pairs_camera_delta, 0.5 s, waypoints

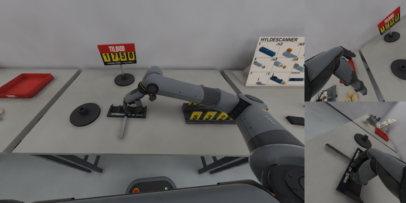R -97 51 534, -1 75 66, -100 -2 2, 18, tips 18 32 121, 25 67 124, 6 67 123, -13 40 62. L -553 -163 264, 0 67 74, 8 74 -67, 96, tips 17 13 122, 29 -106 123, 6 -107 125, -18 -107 121. Base. Camera 459, 0 -67 -74

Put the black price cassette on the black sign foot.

R: position x=-16 y=-3 z=-31 rotation rx=+0.1 ry=+0.6 rz=+0.1 grip=+15 thumb thumb_x=-1 thumb_y=-10 thumb_z=+3 index index_x=+0 index_y=+5 index_z=+2 middle middle_x=+0 middle_y=+4 middle_z=+2 ring ring_x=+0 ring_y=+0 ring_z=+5 | L: position x=+1 y=+0 z=-1 rotation rx=+0.0 ry=-0.1 rz=+0.0 | base forward=+0 left=+0 turn_left=+0.0
